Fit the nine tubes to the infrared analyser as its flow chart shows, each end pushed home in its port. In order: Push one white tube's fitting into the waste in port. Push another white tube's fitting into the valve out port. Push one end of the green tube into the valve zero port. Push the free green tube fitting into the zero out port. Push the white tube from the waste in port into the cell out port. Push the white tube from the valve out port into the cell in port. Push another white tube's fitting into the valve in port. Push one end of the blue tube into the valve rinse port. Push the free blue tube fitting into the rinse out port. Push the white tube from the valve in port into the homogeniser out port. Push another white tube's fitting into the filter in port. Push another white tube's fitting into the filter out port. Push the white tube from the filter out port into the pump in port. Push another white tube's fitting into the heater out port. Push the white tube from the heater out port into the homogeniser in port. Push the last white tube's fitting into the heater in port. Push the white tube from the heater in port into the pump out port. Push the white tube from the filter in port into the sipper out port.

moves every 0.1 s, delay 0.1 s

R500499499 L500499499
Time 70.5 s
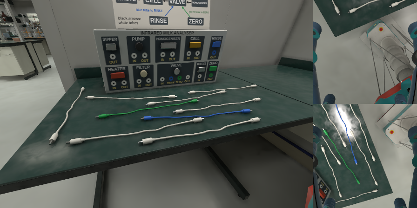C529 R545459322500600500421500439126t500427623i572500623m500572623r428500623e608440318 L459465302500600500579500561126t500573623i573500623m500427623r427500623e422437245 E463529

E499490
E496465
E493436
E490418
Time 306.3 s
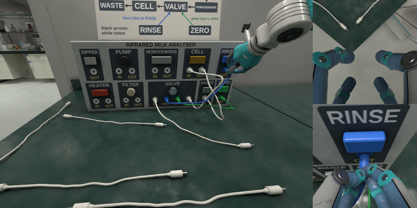C526 R572523377496562578573555459000t500498621i505500625m500508622r490500623e618461286 L421486284500600500600500508040t500527623i527500623m500473623r473500623e364446242 E495526

R500498504
R500498505
R500498506
R500498507
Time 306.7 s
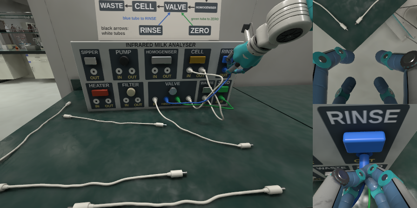C526 R572523378496562578573555459000t500498621i505500625m500508622r490500623e618461287 L421486284500600500600500508040t500527623i527500623m500473623r473500623e364446243 E495526

R500498508
hold
hold
hold
hold
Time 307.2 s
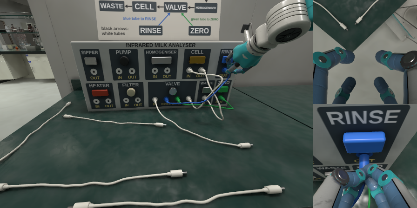C526 R572523378496563578573555459000t500498621i505500625m500508622r490500623e618461287 L421486284500600500600500508040t500527623i527500623m500473623r473500623e364446243 E495526

hold
hold
R500497508
hold
R500498509
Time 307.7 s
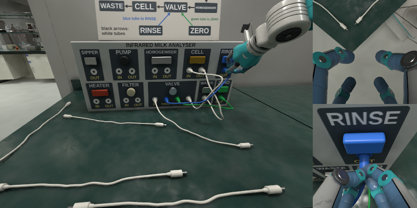C526 R572523378496563578573555459000t500499621i505500625m500508622r490500623e618461287 L421486284500600500600500508040t500527623i527500623m500473623r473500623e364446243 E495526

R500500501500500500500
R500499501
hold
R499500501501500500500
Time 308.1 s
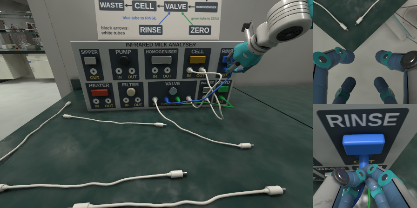C526 R572523378496563578573555459000t500499621i505500625m500508622r490500623e618460286 L421486284500600500600500508040t500527623i527500623m500473623r473500623e364446242 E495526

hold
L500499500
R500499501t500524478i459500456m500465465r537500463
R500499500t500512489i472500475m500476480r526500479
R500499499t500494499i498500493m500497496r505500495
R500499497501500500500t500484502i512500498m500509501r493500500
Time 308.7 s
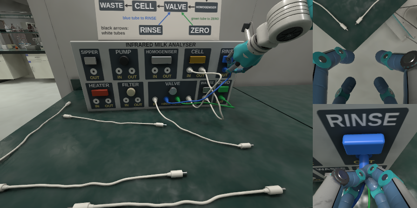C526 R572523378496562578573555459000t500498621i505500625m500508622r490500623e618461286 L421486284500600500600500508040t500527623i527500623m500473623r473500623e364446242 E495526

R500498494m500511502r492500501
R501497491m500512503r491500502
R501494491i505500501m500507501r492500501
R501492491m500501500
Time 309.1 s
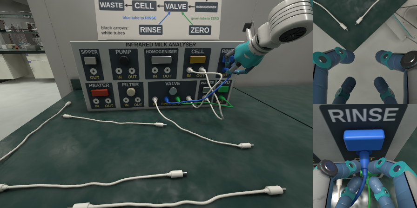C526 R573522376496562579573555460020t500483623i515500623m500517623r484500623e620461285 L421486284500600500600500508040t500527623i527500623m500473623r473500623e364446242 E495526

R501491491
R501492490r501500500
R501493492r503500500
hold
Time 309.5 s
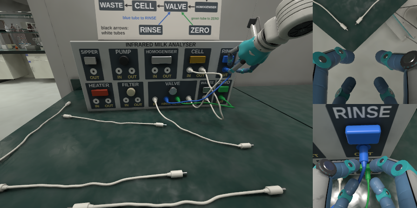C526 R573520372496562579573555460023t500482623i517500623m500518623r480500623e623459282 L421486284500600500600500508040t500527623i527500623m500473623r473500623e364446242 E495526

hold
R500498499
hold
R500497495500501500500
R498496487499503500500
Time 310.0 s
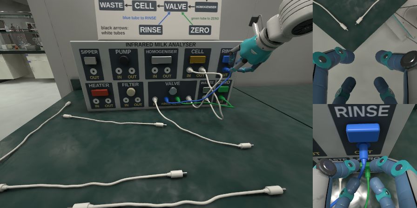C526 R573519371496562579573555460022t500482623i517500623m500518623r482500623e623459282 L421486284500600500600500508040t500527623i527500623m500473623r473500623e364446242 E495526

R497496477498506500500
R495495469498510500500e501494497
R494496467498512500500
R494498471498514500500
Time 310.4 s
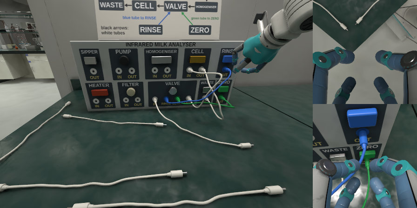C526 R572518362503563577569555452022t500482623i517500623m500518623r482500623e624457281 L421486284500600500600500508040t500527623i527500623m500473623r473500623e364446242 E495526

R494500477499515500500
R494502480499515500500
R495504482499515501500
R496506484499516501500
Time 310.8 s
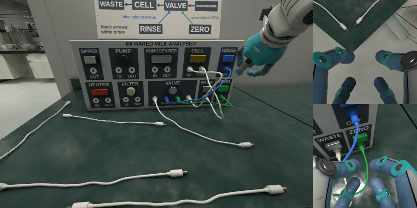C526 R570518351520565573557554437022t500482623i517500623m500518623r482500623e620457284 L421485284500600500600500508040t500527623i527500623m500473623r473500623e364446242 E495526

R496508485499516500500e482504515
R496508487499515500500
R496508488499515501500
R496510488498516501500
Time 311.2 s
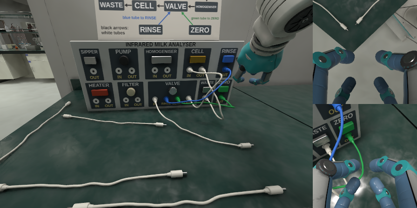C526 R568523345535566566540553425022t500482623i517500623m500518623r482500623e613460290 L421486284500600500600500508040t500527623i527500623m500473623r473500623e364446242 E495526

R496511488499515500500
R495512488499515500500
R495513489499515501500
R496513489499515501500e483511509
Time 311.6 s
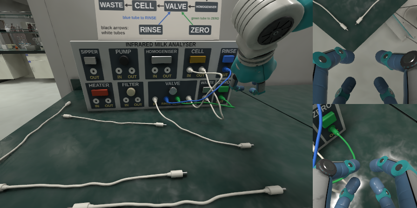C526 R567528339549568555521552417022t500482623i517500623m500518623r482500623e606465295 L421486284500600500600500508040t500527623i527500623m500473623r473500623e364446242 E495526

R497513488499515501500e481505508
R496512488499515500500e480501508 Le500499500
R495512487499516500500e479501508
R496515487499515501500e481504507
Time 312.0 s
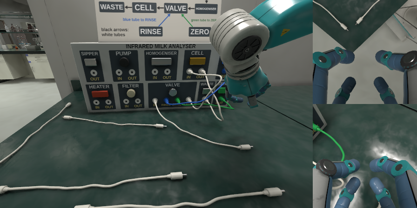C526 R565536333561569539498551414022t500482623i517500623m500518623r482500623e595469299 L421487284500600500600500508040t500527623i527500623m500473623r473500623e364446242 E495526

R496514489500515501500e482502506 Le500500500
R496517487500515501500e481505505
R495517487500515501500e481505505
R496522486499515501500e482509504
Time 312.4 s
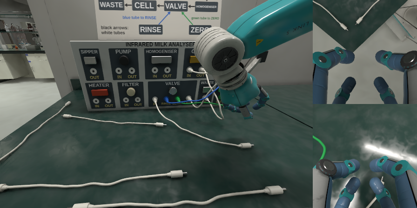C526 R563543328567570526480551416022t500482623i517500623m500518623r482500623e590470301 L421487284500600500600500508040t500527623i527500623m500473623r473500623e364446242 E495526

R497521488499515500500e483508503
R497518489500514501500
R498517489500511501500e491512502
R498511493500508500500
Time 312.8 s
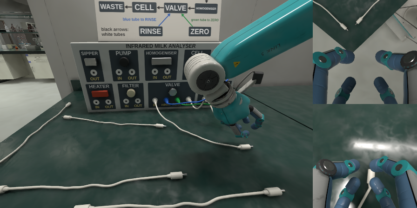C526 R562554322570571508459549423022t500482623i517500623m500518623r482500623e582475303 L421487284500600500600500508040t500527623i527500623m500473623r473500623e364447242 E495526

R499506496500505500500
hold
hold
hold
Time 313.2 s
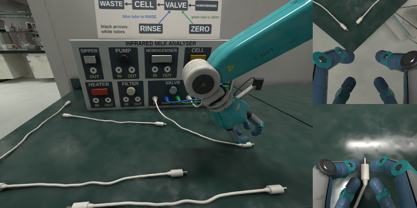C526 R561555320571571504455550426022t500482623i517500623m500518623r482500623e581475303 L421485284500600500600500508040t500527623i527500623m500473623r473500623e364446242 E495526

hold
R500500499
R500502499
R500504499500499500500
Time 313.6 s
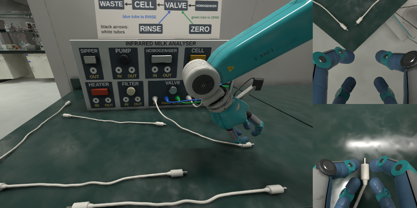C526 R561556320571571504455550426022t500482623i517500623m500518623r482500623e581476303 L421485284500600500600500508040t500527623i527500623m500473623r473500623e364446242 E495526

R500504499
R499504499
R499504500
R499503500500499500500
